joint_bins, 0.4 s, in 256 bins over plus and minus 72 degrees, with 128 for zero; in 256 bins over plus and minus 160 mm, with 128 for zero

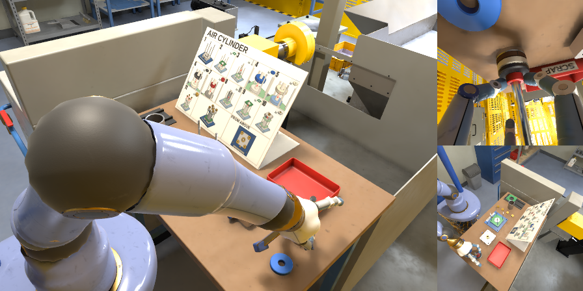R joints 94 34 59 129 63 -2 -153, 471 -261 58, 65 -7 -76, 59 66 45, 68, tips 0 -13 146, 27 15 147, -71 41 147. Torso joints 495. Base. Camera 1 -407 646, 57 52 -64, 69 -72 3

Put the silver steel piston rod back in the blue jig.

128 128 128 128 119 128 137 119 128 127 129 129 129 129 128 128 128 131 128 128 128
